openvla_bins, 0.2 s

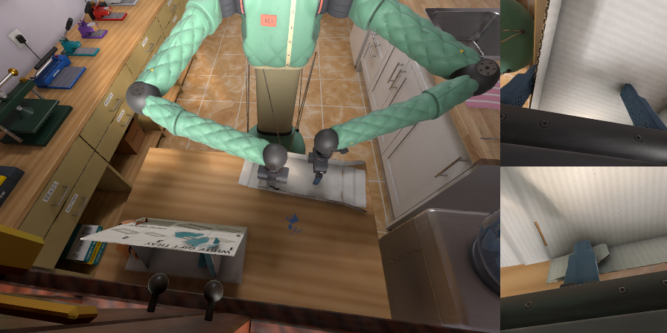R 91 76 939, 5 52 85, 97 18 -17, 0. L 278 14 978, 6 49 87, -10 87 -48, 109. Base. Camera 868, -5 -53 -85

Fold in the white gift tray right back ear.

127 128 128 128 128 128 1 128 128 128 128 128 128 255 128 128 128
